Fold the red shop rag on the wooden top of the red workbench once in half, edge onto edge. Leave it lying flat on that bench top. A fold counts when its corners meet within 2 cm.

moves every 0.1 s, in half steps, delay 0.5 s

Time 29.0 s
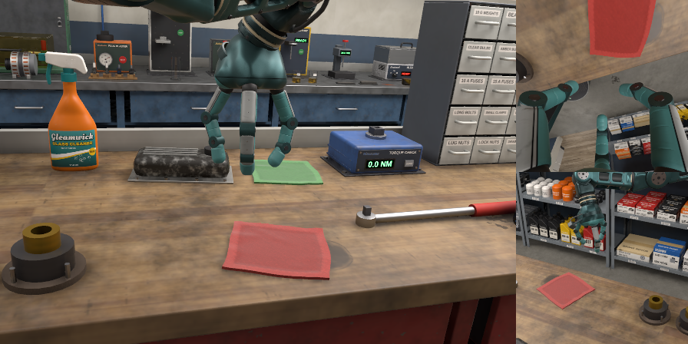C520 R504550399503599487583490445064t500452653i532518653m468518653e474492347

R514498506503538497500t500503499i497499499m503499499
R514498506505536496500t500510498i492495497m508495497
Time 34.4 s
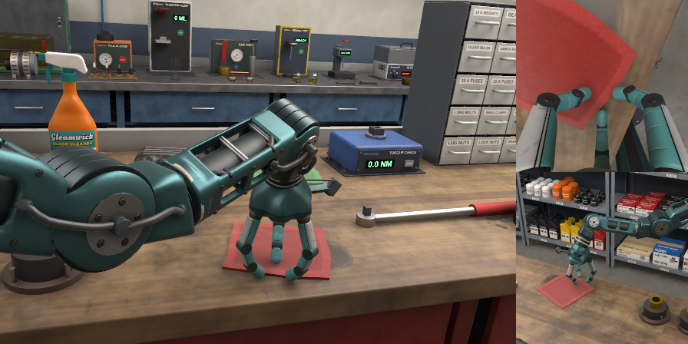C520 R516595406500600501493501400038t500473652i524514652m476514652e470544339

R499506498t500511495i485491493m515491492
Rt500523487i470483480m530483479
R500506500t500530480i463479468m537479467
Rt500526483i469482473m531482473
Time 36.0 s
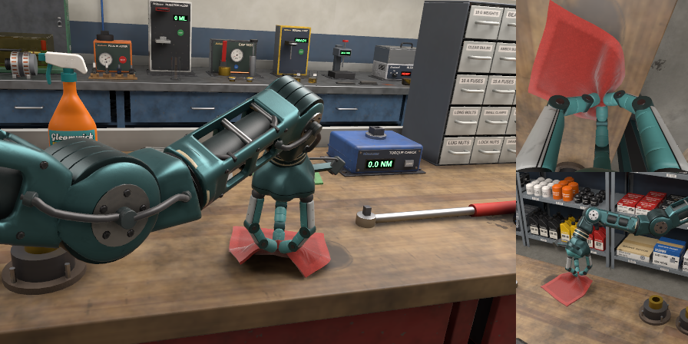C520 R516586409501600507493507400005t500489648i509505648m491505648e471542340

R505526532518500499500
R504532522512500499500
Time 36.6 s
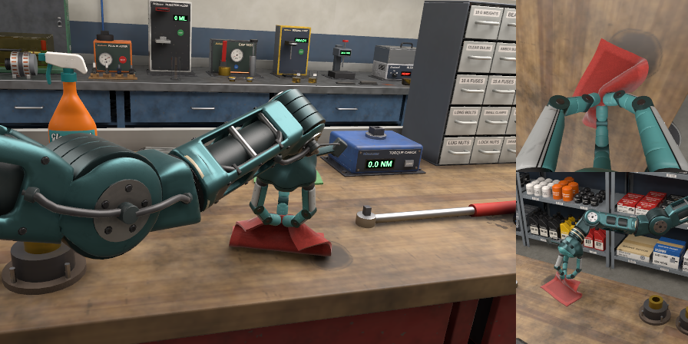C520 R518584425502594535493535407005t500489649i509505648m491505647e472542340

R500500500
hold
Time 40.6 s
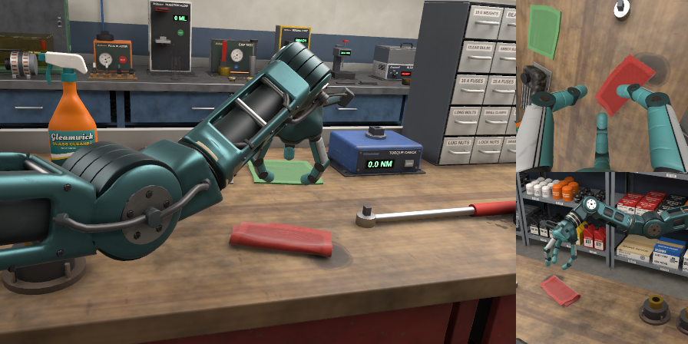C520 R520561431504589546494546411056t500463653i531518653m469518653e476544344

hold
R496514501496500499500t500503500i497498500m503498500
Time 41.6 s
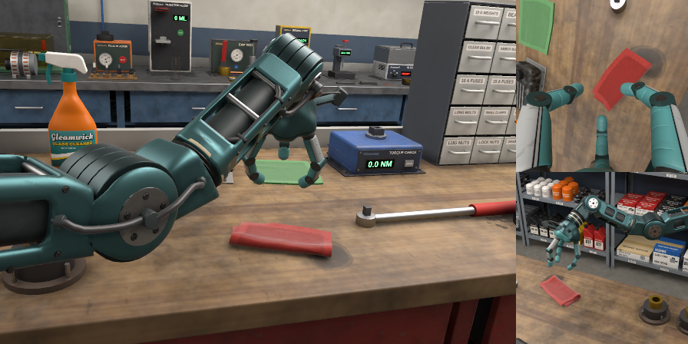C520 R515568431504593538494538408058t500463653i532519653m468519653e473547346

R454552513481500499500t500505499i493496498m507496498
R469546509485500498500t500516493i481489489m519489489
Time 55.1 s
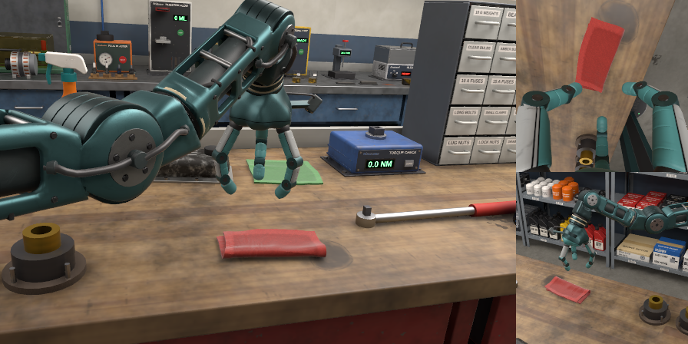C520 R507566418500600500493500400070t500457652i538522653m463521653e470535352

hold
hold
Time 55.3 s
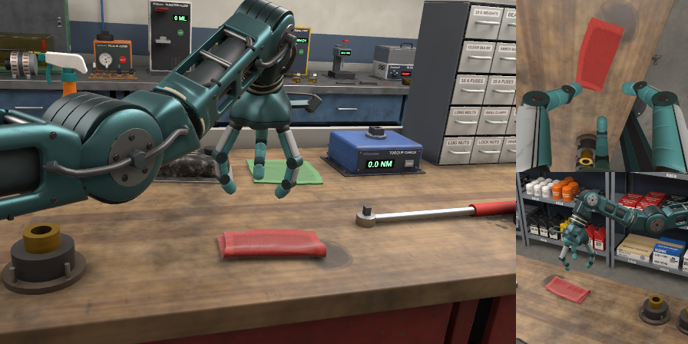C520 R507566418500600500493500400070t500457652i538522653m463521653e470535352

hold
hold
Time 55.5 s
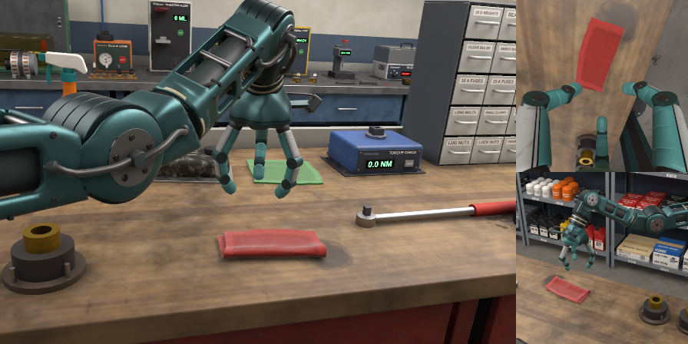C520 R507566418500600500493500400070t500457652i538522653m463521653e470535352

done
